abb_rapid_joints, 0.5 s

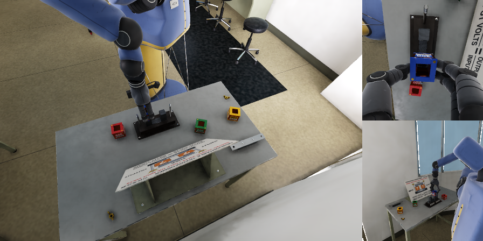R joints 25 123 -41 129 -62 16 152, 370 -671 144, 1 1 -100, 80 -60 0, 46, tips 0 -34 176, 15 34 178, -15 34 178. Torso joints 604. Base. Camera 727 -991 783, -25 48 -84, 86 50 3
MoveAbsJ [25.5,122.9,-40.5,129.1,-62.3,15.9,151.6], vmax, fine, tool0;
g_MoveTo 46.4;
Set_thumb [0.0,-34.5,176.0];
Set_index [15.2,34.5,177.8];
Set_middle [-15.2,34.4,178.0];
Set_torso [604.2];
Set_base [0.0,0.0,0.0];

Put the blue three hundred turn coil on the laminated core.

MoveAbsJ [25.1,121.9,-41.2,129.0,-61.8,14.6,151.6], vmax, fine, tool0;
g_MoveTo 31.5;
Set_thumb [0.0,-2.7,164.1];
Set_index [15.2,8.6,169.9];
Set_middle [-15.2,8.5,170.0];
Set_base [0.0,-0.1,0.0];
